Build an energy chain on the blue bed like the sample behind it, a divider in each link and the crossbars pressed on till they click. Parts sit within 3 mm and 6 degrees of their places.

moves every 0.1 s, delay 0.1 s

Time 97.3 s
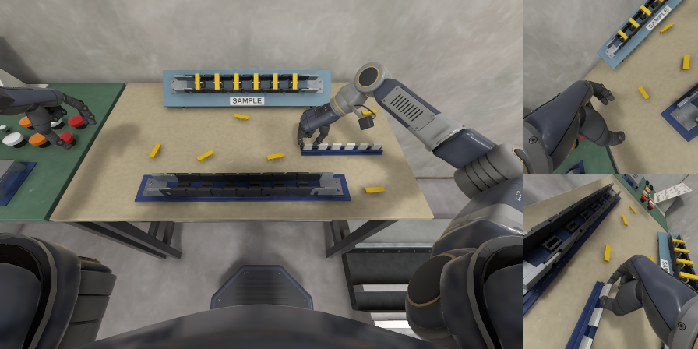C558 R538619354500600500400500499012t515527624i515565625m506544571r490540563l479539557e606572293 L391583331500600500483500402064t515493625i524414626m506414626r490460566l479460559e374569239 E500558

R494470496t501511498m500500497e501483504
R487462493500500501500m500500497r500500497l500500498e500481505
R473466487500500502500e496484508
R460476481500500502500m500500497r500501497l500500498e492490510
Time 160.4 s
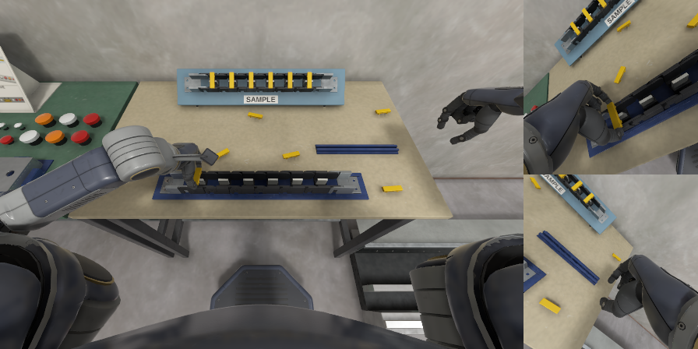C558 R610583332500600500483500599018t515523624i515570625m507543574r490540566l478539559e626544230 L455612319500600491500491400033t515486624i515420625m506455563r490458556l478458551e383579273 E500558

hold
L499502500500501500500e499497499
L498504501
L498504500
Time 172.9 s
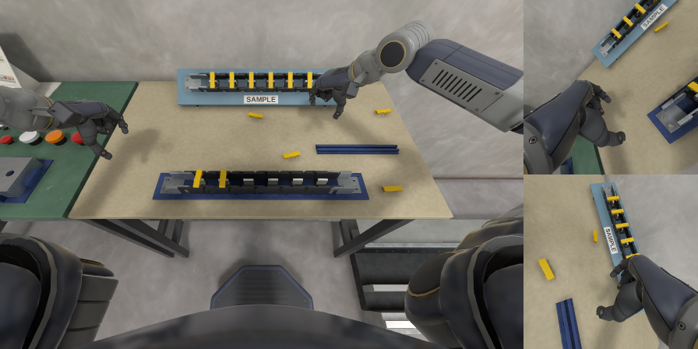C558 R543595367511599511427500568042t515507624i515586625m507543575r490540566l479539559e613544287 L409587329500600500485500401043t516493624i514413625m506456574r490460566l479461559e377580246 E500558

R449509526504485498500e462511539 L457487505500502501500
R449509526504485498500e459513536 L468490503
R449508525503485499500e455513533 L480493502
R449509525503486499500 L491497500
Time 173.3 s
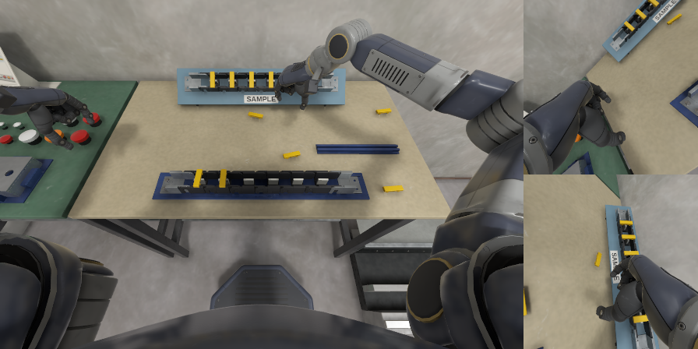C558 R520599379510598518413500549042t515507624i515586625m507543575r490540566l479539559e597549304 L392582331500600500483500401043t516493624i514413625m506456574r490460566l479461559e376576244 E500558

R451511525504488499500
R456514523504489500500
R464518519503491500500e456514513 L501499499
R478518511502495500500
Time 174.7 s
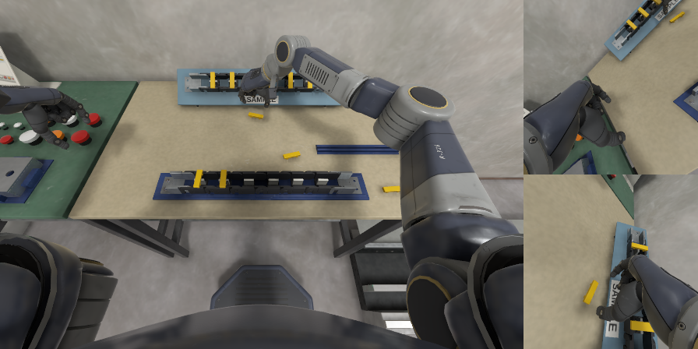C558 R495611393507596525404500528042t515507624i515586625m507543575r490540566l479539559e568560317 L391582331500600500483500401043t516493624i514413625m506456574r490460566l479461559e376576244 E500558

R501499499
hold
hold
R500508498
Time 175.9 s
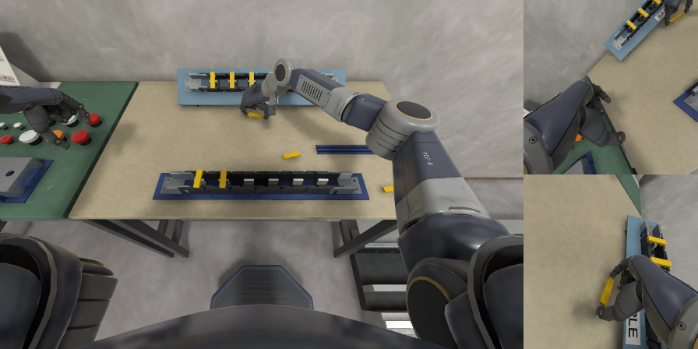C558 R494624393507596525404500528042t515507624i515586625m507543575r490540566l479539559e566566316 L391582331500600500483500401043t516493624i514413625m506456574r490460566l479461559e376576244 E500558

hold
Rt500505500i500496500
R502500498i500495500
Rt500505500i500495500
R501500499t500504500i500495500
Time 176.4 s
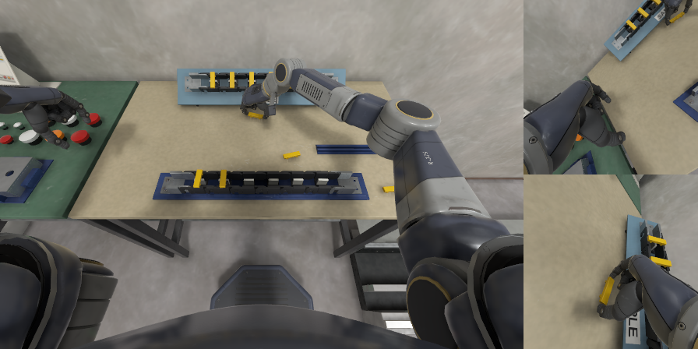C558 R495624393507596525404500528036t515512624i515582625m507543575r490540566l479539559e566566316 L391582331500600500483500401043t516493624i514413625m506456574r490460566l479461559e376576244 E500558

Rt500504500i500495500
Rt500502500i500497500
Rt501508499i501491499m500500498r500500498l500500499
R501498499t501515498i501485498m500500497r500500497l500500497
R501491498500501500500t501517498i501483498m500500497r500500497
R501482497500504500500t501518498i501482498m500500497r500500497l501500498
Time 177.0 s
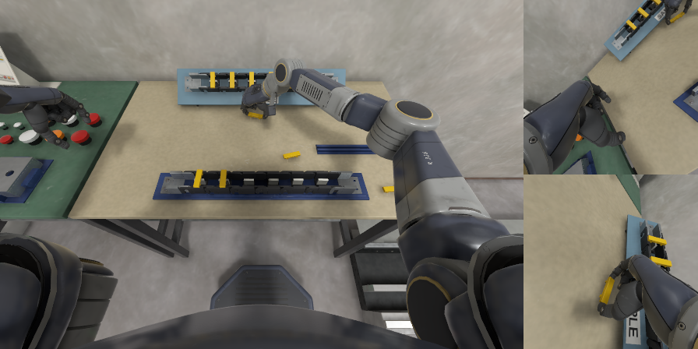C558 R494624393507596525404500528033t515514624i515580625m507543573r490540564l479540558e566566316 L391582331500600500483500401043t516493624i514413625m506456574r490460566l479461559e376576244 E500558

R500470491500509500500m500500497r500500497l501501498
R499462482499514499500i502482497m500500497r500500497l501501498
R499467468499519498500m500500497r500500497l500500498e516460497
R498478457499522499500m500500497r500501497l500500498e513458496
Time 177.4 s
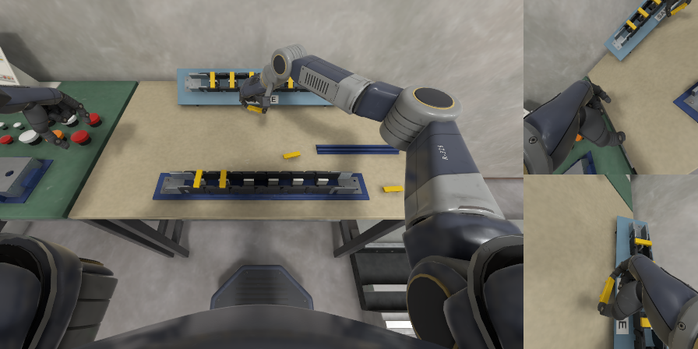C558 R494612389511597523409501540032t515514624i515579626m507544569r490540561l479540555e571558316 L391582331500600500483500401043t516493624i514413625m506456574r490460566l479461559e376576244 E500558

R498490451499524499500e508473496
R497497448498526499500t501519497m500500497r500501498l500501498e501485498
R496499447498527499500e490486501
R496499446498528499500e481486503
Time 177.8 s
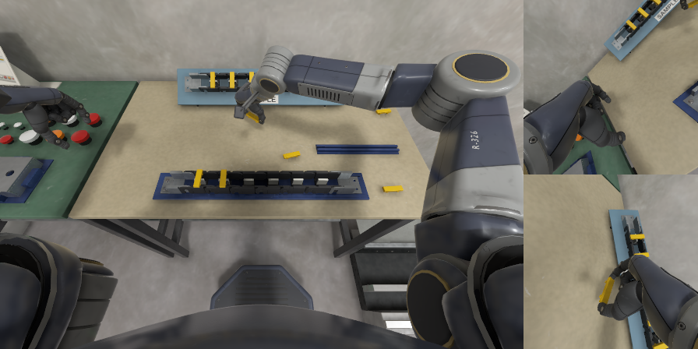C558 R493607366521596516432503573032t515514624i515579625m507544565r490541557l479541552e574543314 L391582331500600500483500401043t516493624i514413625m506456574r490460566l479461559e376576244 E500558

R497500445498529499500m500501498r499501499l500501499e476489504
R497500445498529499500e472492505
R497500445497527499500e470496505
R497501444497525499500r500502499e466493503
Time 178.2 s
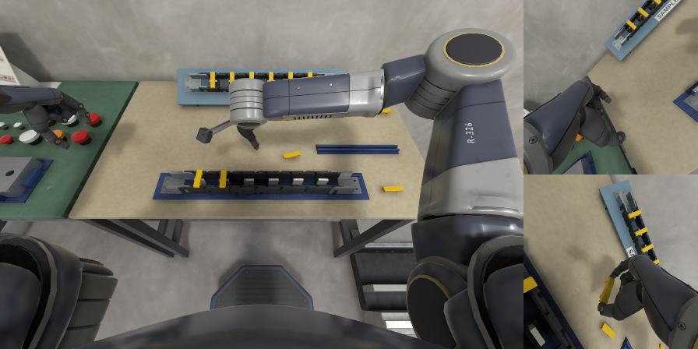C558 R492607342526596504468505595033t515514624i515579625m507545563r490542556l478542551e564539316 L391582331500600500483500401043t516493624i514413625m506456574r490460566l479461559e376576244 E500558

R498503449497521499500e469495502
R498505457498516499500e474501502
R499510469498511500500e481507502
R500513483498506500500e486509501
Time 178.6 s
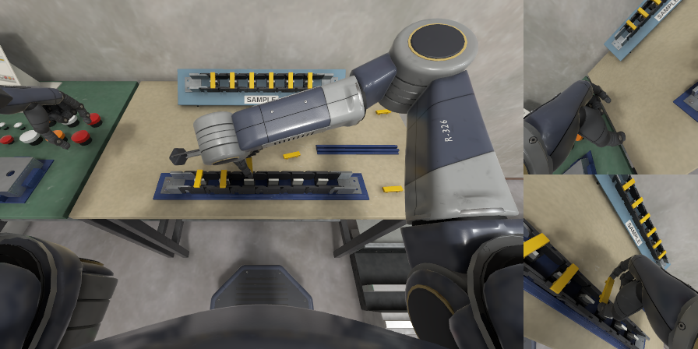C558 R491608323526596495494507600033t515514624i515579625m507545563r490543556l478542551e554538317 L391582331500600500483500401043t516493624i514413625m506456574r490460566l479461559e376576244 E500558

R500510493499503499500
hold
hold
hold
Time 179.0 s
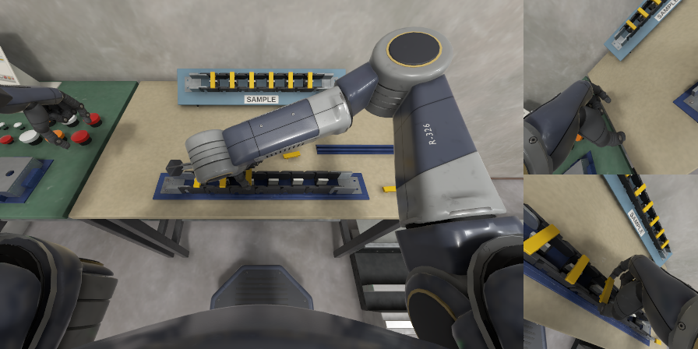C558 R491612319526596492500508600033t515514624i515579625m507545563r490543556l478542551e551540317 L391582331500600500483500401043t516493624i514413625m506456574r490460566l479461559e376576244 E500558

R501502500499500501500
R501504500
R501504500500501501500
R500503500
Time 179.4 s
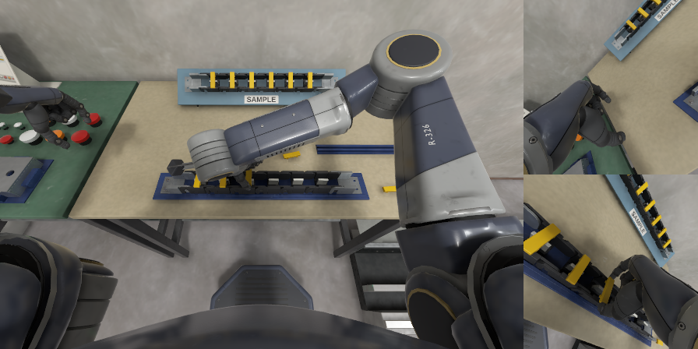C558 R491613319525596491500509600033t515514624i515579625m507545563r490543556l478542551e551541317 L391582331500600500483500401043t516493624i514413625m506456574r490460566l479461559e376576244 E500558

hold
R501500500
R501501500503499500500
R501501499506500501500
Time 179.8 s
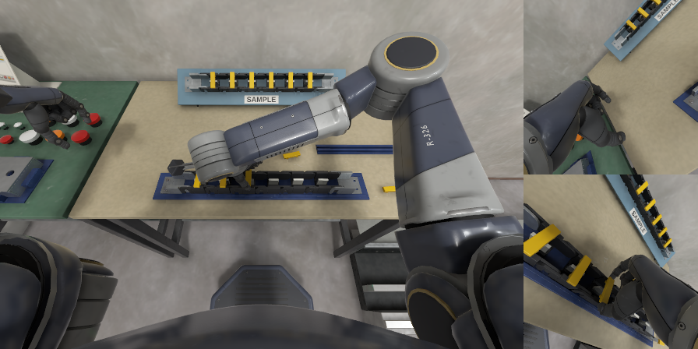C558 R491614320525596492501508600033t515514624i515579625m507545563r490543556l478542551e551541317 L391582331500600500483500401043t516493624i514413625m506456574r490460566l479461559e376576244 E500558

R501501497506500501500
R501501497505500500500
R501501498
hold
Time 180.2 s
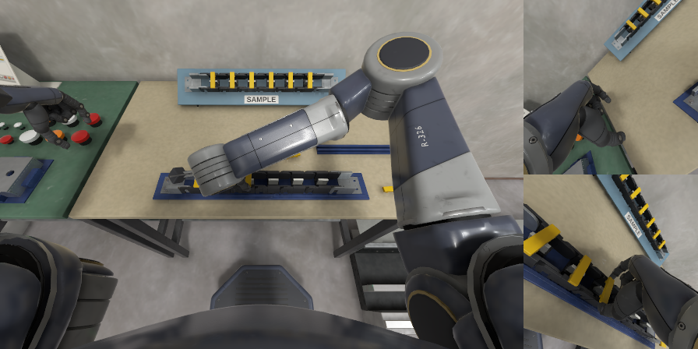C558 R491614320525597500500500600033t515514624i515579625m507545563r490543556l478542551e549541317 L391582331500600500483500401043t516493624i514413625m506456574r490460566l479461559e376576244 E500558

hold
hold
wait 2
R501502499
R501504499t501527494i503474494m500500501r500500501
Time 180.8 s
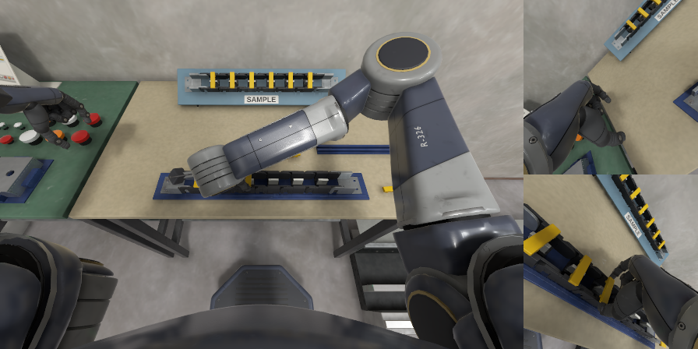C558 R491615320525597500500500600033t515514624i515579625m507545563r490543556l478542551e549542317 L391582332500600500483500401043t516493624i514413625m506456574r490460566l479461559e376576244 E500558

R501506499t502532492i503469492
R502508499t503532492
R502509499i504469492r500500499
R502509499m500500499
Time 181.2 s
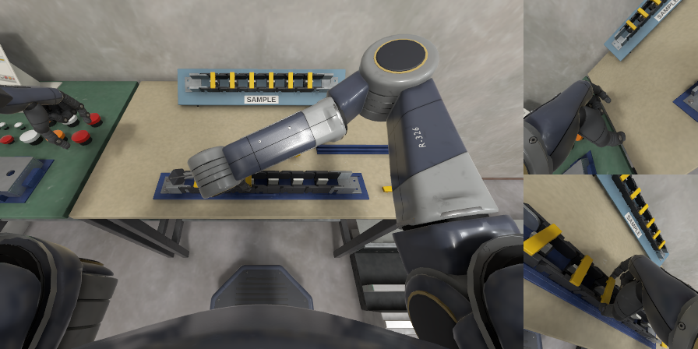C558 R490615320524597500500500600032t513514624i514579625m507545563r490543556l478542551e548542318 L391582332500600500483500401043t516493624i514413625m506456574r490460566l479461559e376576245 E500558

hold
R502509498
hold
hold
R502503499t503524496i502476495
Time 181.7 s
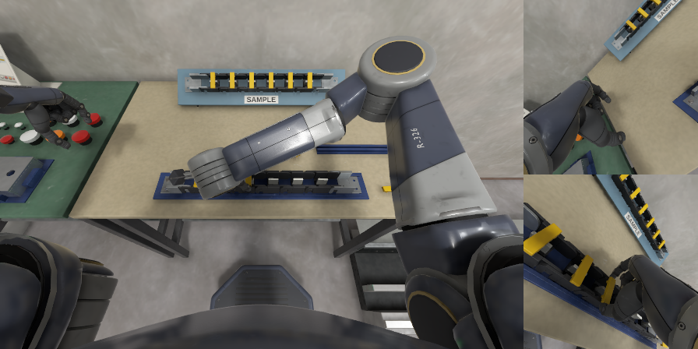C558 R490616320525597501501499600032t513515624i515579625m507545562r490543556l478542551e548543318 L391582332500600500483500401043t516493624i514413625m506456574r490460566l479461559e376576245 E500558

R503499499t501508499i501492499e501496499
R502500498t500499500i500501500
R502500498t499498500i500502500
Rt499497500i500503500
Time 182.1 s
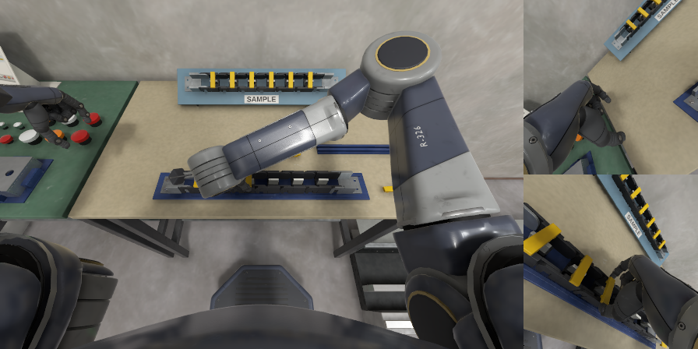C558 R491615319525597500501500600035t513513624i515581625m507545562r490543556l478542551e548541317 L391582332500600500483500401043t516493624i514413625m506456574r490460566l479461559e376576244 E500558

Rt499496500i500503500
Rt501494500i500506500m500499505r500498504l500498504
Rt502496500i500504500m500498507l500499503
Rt502498500i500502500m500498507r500498507l501498505
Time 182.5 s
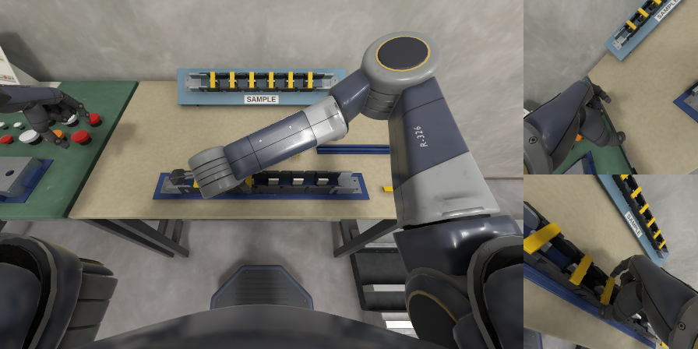C558 R491615319525597500500500600042t513507624i515586625m507544565r490542558l478541553e549541317 L391582331500600500483500401043t516493624i514413625m506456574r490460566l479461559e376576244 E500558

R500500500t501500500m500500506r500500504l500500503
Rm500501505r500500504l500500503
Rl500500502
Rr500500502
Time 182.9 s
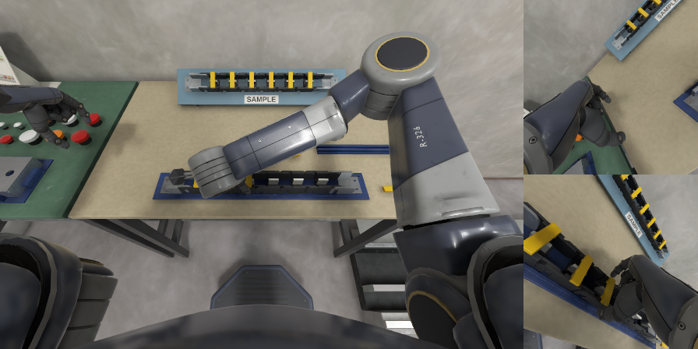C558 R491615320525597500500500600043t514507624i515587625m507543573r490541564l478540557e548541317 L391582331500600500483500401043t516493624i514413625m506456574r490460566l479461559e376576244 E500558

Rr500500502l500500501
R502495499500501500500
R502486500500502500500r500499501l501500501
R510480507501511502500
R526479519501525505500e520485497
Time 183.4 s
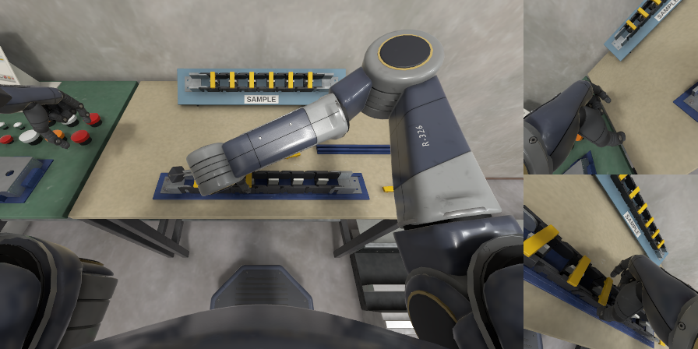C558 R491613320525597499502500600043t514507624i515587625m507543574r490541566l478540559e549540317 L391582331500600500483500401043t516493624i514413625m506456574r490460566l479461559e376576244 E500558

R536484527502536507500l500499501e525481496
R540491530503542508500e525491497
R540497529504544507500e520491496
R539500529505544506500e515492496
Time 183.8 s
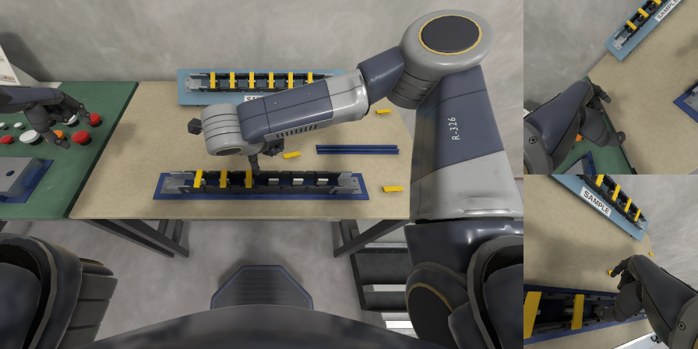C558 R504606330513599493549500587043t514507624i515587625m507543574r490540566l479539560e559535316 L391582332500600500483500401043t516493624i514413625m506456574r490460566l479461559e376576244 E500558

R537501528507541505500e515500498
R537504526506536503500e515507500
R531508521505527502500e510510501
R519511513503517501500e506509501
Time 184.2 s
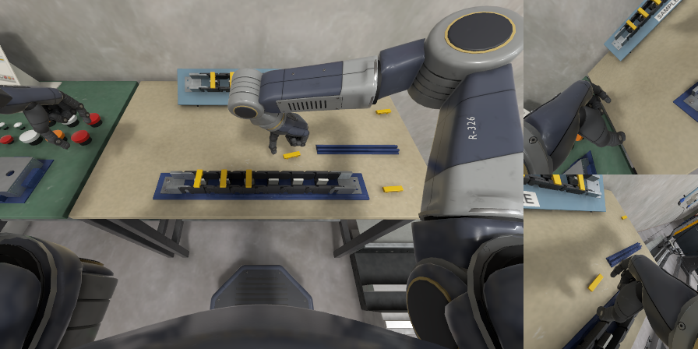C558 R520607343501600497591500542043t514507624i515587625m507543574r490540566l479539560e566534315 L391582331500600500483500401043t516493624i514413625m506456574r490460566l479461559e376576244 E500558

R508510505502508501500
hold
hold
hold
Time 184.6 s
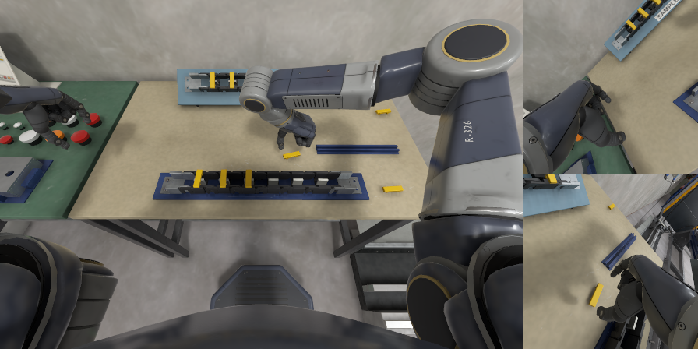C558 R524611347499600500596501526043t514507624i515587625m507543574r490540566l479539560e568537315 L391582331500600500483500401043t516493624i514413625m506456574r490460566l479461559e376576244 E500558

hold
R501509499
R501518499
R501522499 L501499499
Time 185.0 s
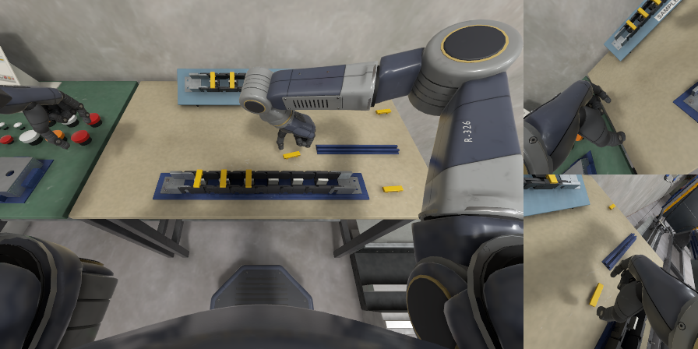C558 R524612347499600500596501527043t514507624i515587625m507543574r490540566l479539560e568538315 L391582331500600500483500401043t516493624i514413625m506456574r490460566l479461559e376576244 E500558

R501523499500500500500
R501519498
R501513498e495506502
R500506499
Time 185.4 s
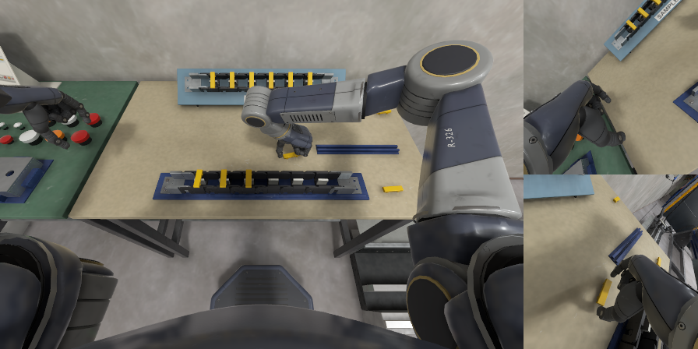C558 R525622347500600500596500527043t514507624i515587625m507543574r490540566l479539560e567544316 L391582331500600500483500401043t516493624i514413625m506456574r490460566l479461559e376576244 E500558

hold
hold
hold
R502500500t500506500i500494500
hold
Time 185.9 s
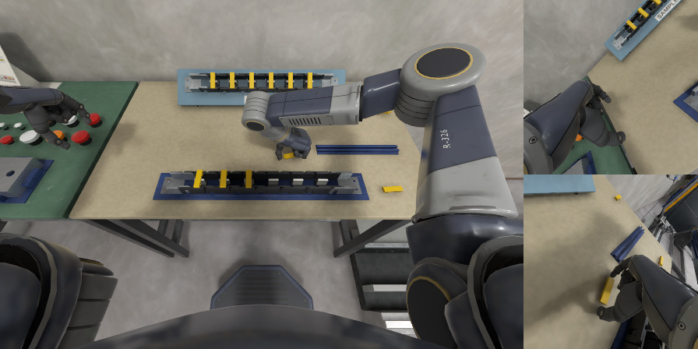C558 R524624347500600500596500527043t514507624i515586625m507543574r490540566l479539560e566544317 L391582331500600500483500401043t516493624i514413625m506456574r490460566l479461559e376576244 E500558

Rt500506500i500494500
R501500499t500504500i500495500
Rt501500500i500499500
Rt501506500i501493500m500500499r500500499l500500499
Rt501513499i501487499m500500497r500500497l501500497
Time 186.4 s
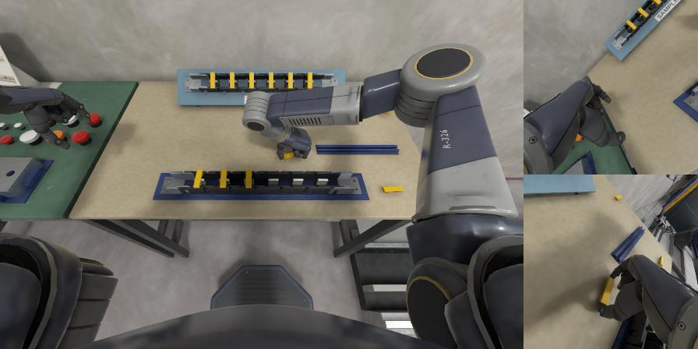C558 R525624347500600500596500527035t514512624i515581625m507543574r490540566l479539560e566545317 L391582331500600500483500401043t516493624i514413625m506456574r490460566l479461559e376576244 E500558

R501498499t501518498i502483498
R501491498500496500500m500500497r500500497l501501497
R500482497500491499500t501519498i502482497m500500497r500500497l501500497
R496471492501479499500m500500497r500500497l500500498
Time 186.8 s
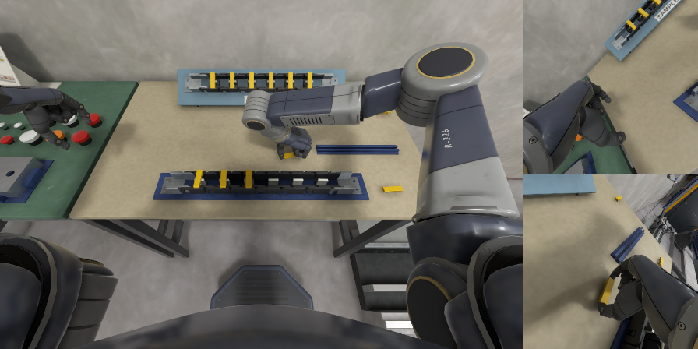C558 R525623347500600500596500529033t515513624i515579625m507544571r490540563l479539557e567544316 L391583331500600500483500401043t516493624i514413625m506456574r490460566l479461559e376576244 E500558

R492465484502467498500m500500497r500500497l500500498e512468490
R488471475502461498500e512468488
R484481469502458498500m500500497r500501497l500501498e512475488
R481491465502457498500e513489492
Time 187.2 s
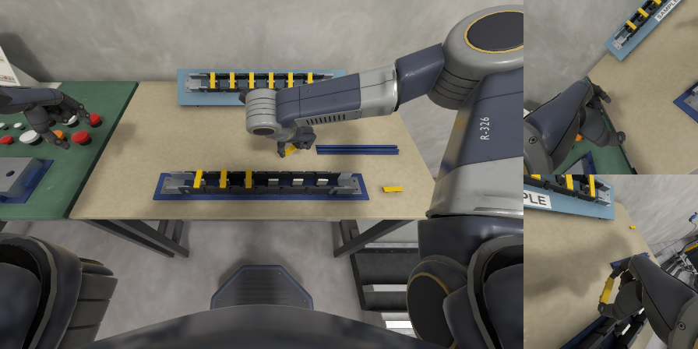C558 R521610341502600503574497567032t515514624i515579625m507544567r491540560l479540554e572531312 L391582331500600500483500401043t516493624i514413625m506456574r490460566l479461559e376576244 E500558

R480498463502458499500m500500497l500501498e515505497
R481502464502463500500m500501498r499501499
R483505468502469500500
R489510477501479500500
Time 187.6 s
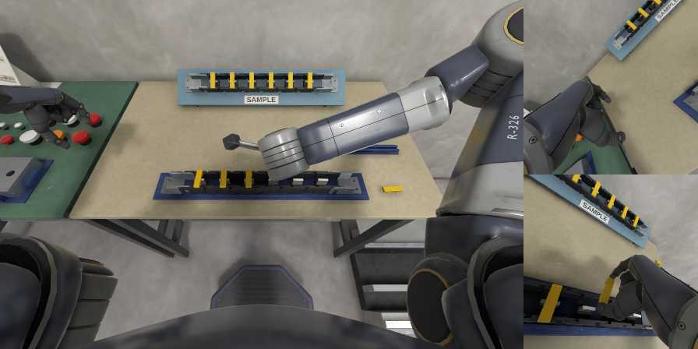C558 R512608326501600507521493598032t515514624i515579625m507544564r490541557l479541552e577530310 L391582332500600500483500401043t516493624i514413625m506456574r490460566l479461559e376576244 E500558

R494512488500489500500m500501499r500501499l500501499
R499508495
hold
hold
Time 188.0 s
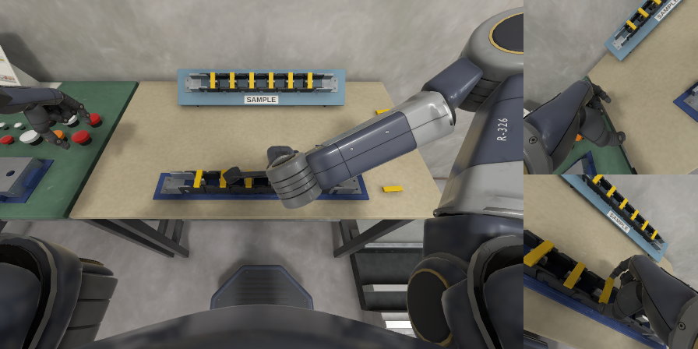C558 R509612319500600508500492600033t515514624i515579625m507545563r490542556l478542551e577533311 L391582332500600500483500401043t516493624i514413625m506456574r490460566l479461559e376576244 E500558

hold
R500501500
R500503501501501500500
R501503500e496499501
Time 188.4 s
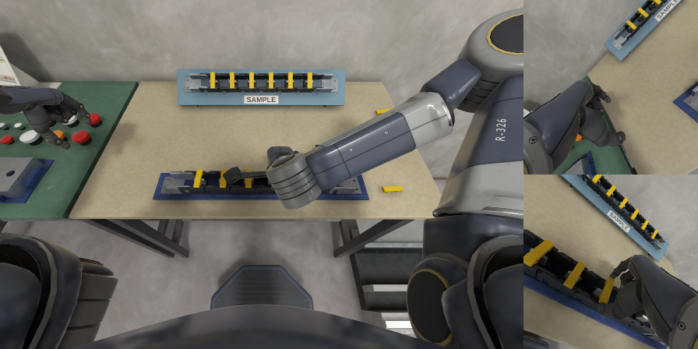C558 R508613320500600509501491600033t515514624i515579625m507545563r490542556l478542551e576533312 L391582331500600500483500401043t516493624i514413625m506456574r490460566l479461559e376576244 E500558

R501502499
R501501498
R501501497499500500500
R501501498497500500500
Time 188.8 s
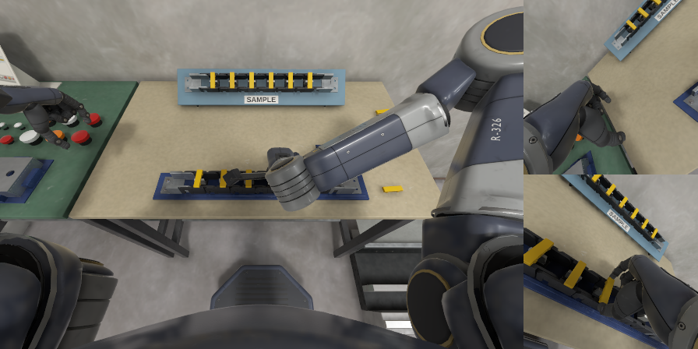C558 R509614319500600508501492600033t515514624i515579625m507545563r490542556l478542551e575533312 L391582331500600500483500401043t516493624i514413625m506456574r490460566l479461559e376576244 E500558

R501501500495500500500
R501501501494500500500
R501501501495500500500
hold
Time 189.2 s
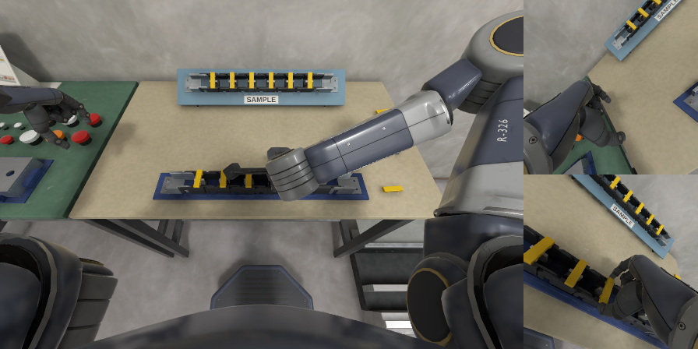C558 R509614319500600500501500600033t515514624i515579625m507545563r490542556l478542551e578533311 L391582331500600500483500401043t516493624i514413625m506456574r490460566l479461559e376576244 E500558

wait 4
R501501499
hold
hold
R501503499t503522496i502478496r500501500
R501505499t503531492i503469492
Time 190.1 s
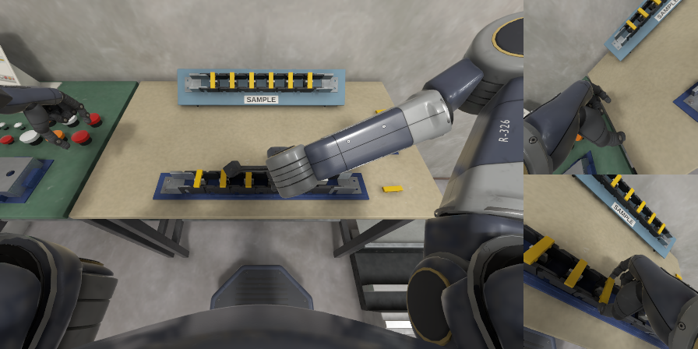C558 R509615320500600500501500600033t515514624i515579625m507545563r490542556l478542551e578533311 L391582332500600500483500401043t516493624i514413625m506456574r490460566l479461559e376576244 E500558

R501506499t503533492i503468492
R501508499
R502509499
R502510499
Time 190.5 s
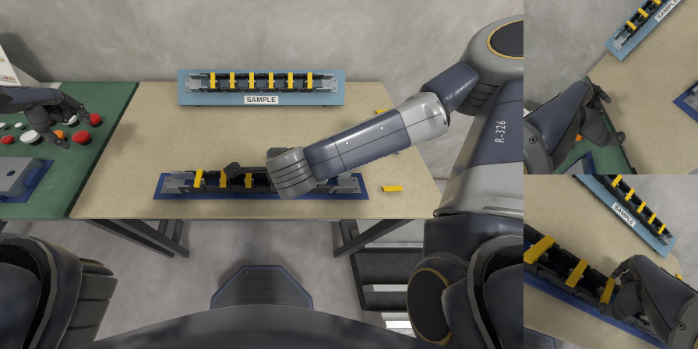C558 R508616320500600501500499600032t514514624i514578625m507545563r490543556l478542551e578534312 L391582332500600500483500401043t516493624i514413625m506456574r490460566l479461559e376576245 E500558

hold
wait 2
R502504499t501517498i502483498
R502501499t500501500i500500501e501497500
R502501499t500499500i500501500e501497500
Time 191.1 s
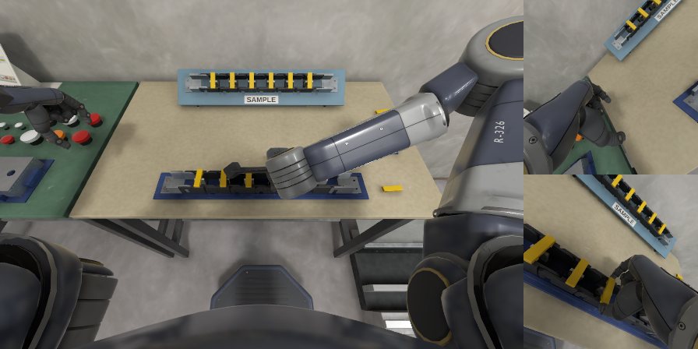C558 R508615320500600501501499600033t514514624i514579625m507545563r490543556l478542551e578534312 L391582332500600500483500401043t516493624i514413625m506456574r490460566l479461559e376576245 E500558

Rt500498500i500503500e500499500
Rt500497500i500503500
Rt500494500i500507500m500499503r500499502l500499501
Rt501495500i501505500m500499506r500499504l501498505
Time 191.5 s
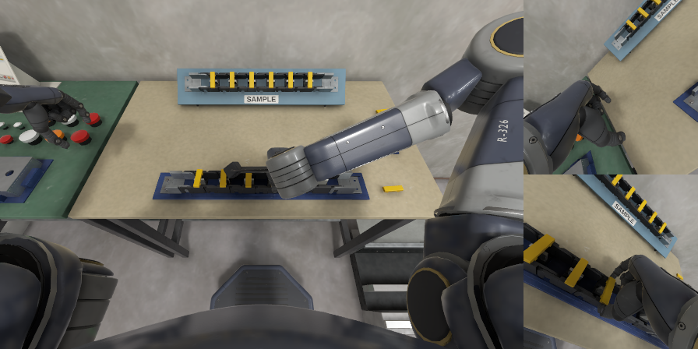C558 R509615319500600500501500600038t514511624i514582625m507545563r490543556l478542551e578533311 L391582332500600500483500401043t516493624i514413625m506456574r490460566l479461559e376576244 E500558

Rt501498500l500499504
R500499499i501500500m500500506r500499506l501498504
Rm500500505l500499504
Rm500499505r500499505l501499504
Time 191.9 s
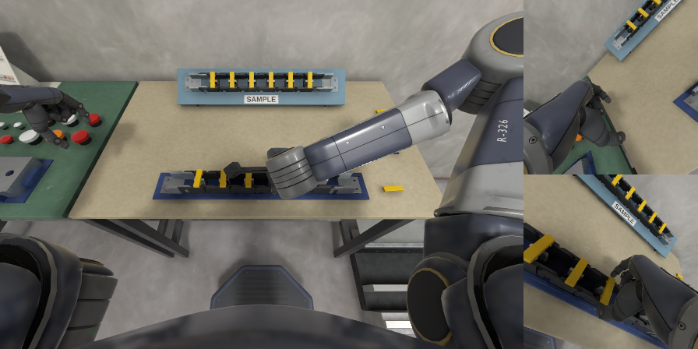C558 R509615319500600500501500600043t515507624i515587625m507544569r490541561l478540555e578533311 L391582331500600500483500401043t516493624i514413625m506456574r490460566l479461559e376576244 E500558

Rr500500502
Rr500500502
hold
R501495499
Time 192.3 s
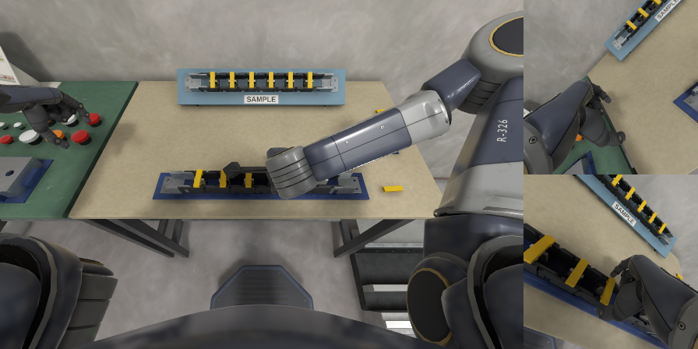C558 R508615319500600500501500600043t515507624i515586625m507543574r490540566l479539559e578533311 L391582331500600500483500401043t516493624i514413625m506456574r490460566l479461559e376576244 E500558

R502486499500501500500
R513481499500506500500
R532480498500513500500e527494486
R547485497500519501500e538502482
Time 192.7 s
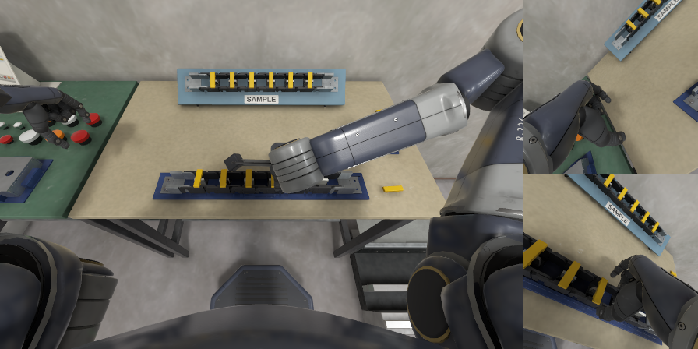C558 R512609319501600500507500600043t515507624i515586625m507543574r490540566l479539559e580531309 L391582331500600500483500401043t516493624i514413625m506456574r490460566l479461559e376576244 E500558

R556493497500524501500e541512480
R559498497500528500500e540517479
R559500497500530500500e538517475
R559500497500531499500e535517473
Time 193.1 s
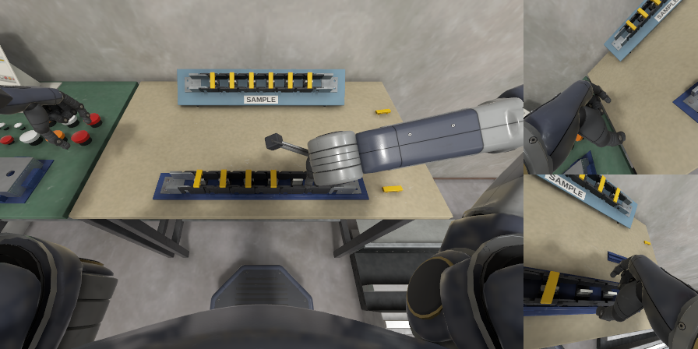C558 R536606318499600500544500590043t515507624i515586625m507543574r490540566l479539559e598535300 L391582332500600500483500401043t516493624i514413625m506456574r490460566l479461559e376576244 E500558

R560500497500532499500e533514469
R560500496500533500500e531510465
R560500496500532500500e527512463
R559500497500531499500e523503463
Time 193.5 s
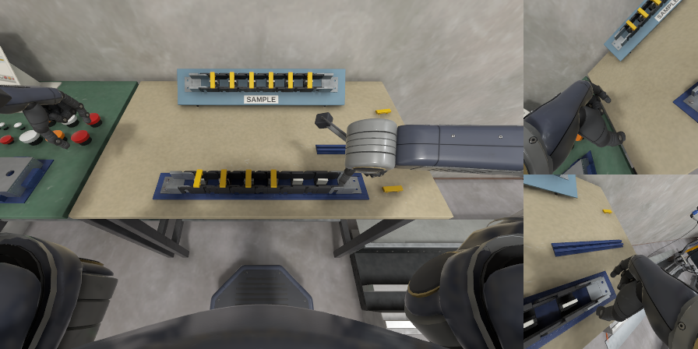C558 R566606317499600500584501554043t515507624i515586625m507543574r490540566l479539559e617542281 L391582332500600500483500401043t516493624i514413625m506456574r490460566l479461559e376576244 E500558

R559501497500529499500e519493461
R556502497500525500500e514495463
R550504497500520500500e510493468
R537508497500514499500e505495481
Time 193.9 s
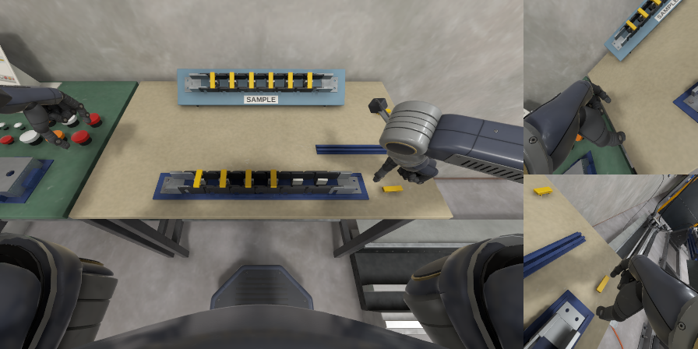C558 R587607316499600500598501521043t515507624i515586625m507543574r490540566l479539559e622540268 L391582332500600500483500401043t516493624i514413625m506456574r490460566l479461559e376576244 E500558

R521511498500508499500e502500493
R509510500500504500500
hold
hold
